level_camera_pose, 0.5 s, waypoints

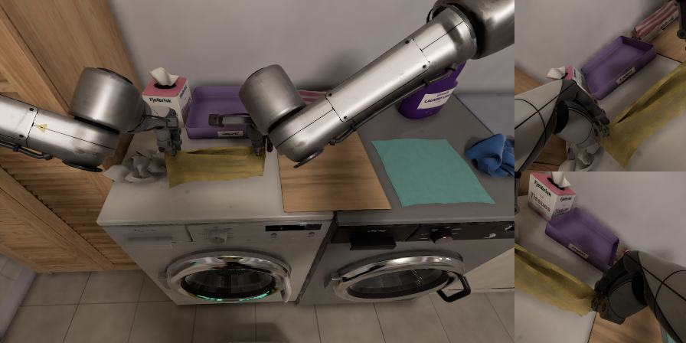R 3 410 425, -1 100 0, 1 0 100, 0, tips 18 45 132, 24 60 135, 7 59 134, -11 55 132. L -201 412 426, 0 100 0, -3 0 -100, 0, tips 18 -47 133, 25 -61 136, 7 -59 135, -11 -54 131. Base. Head 0 49. Camera 548, 0 75 66, 100 0 0
R501602356499600500501500600000t500500500i500500500m500500500r500500500 L450603357500600500497500400000t500500500i500500500m500500500r500500500 B500500500 E500500

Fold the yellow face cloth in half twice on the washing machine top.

R501605352500600498500502600000t501512495i499491497m500496498r500501500 L450605353500600498497498400000t501485494i498514495m500505498
